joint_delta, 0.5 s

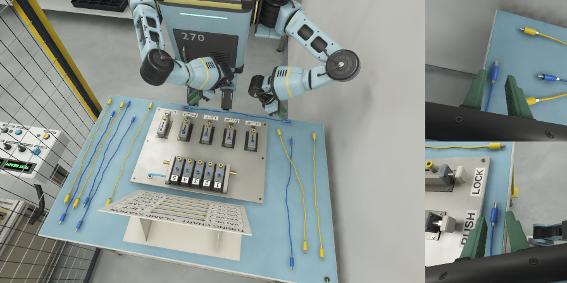R joints 98 -17 -123 108 89 -105 25, 218 -50 50, 19 -68 -71, -96 -27 0, 28. L joints 104 50 -139 138 53 -104 11, 236 385 52, 1 71 -71, 100 -1 1, 28. Torso joints 472. Base. Camera 945 153 911, -51 -7 -86, -15 99 1

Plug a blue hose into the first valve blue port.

R490524467500466523486496 L501501500501500500500500
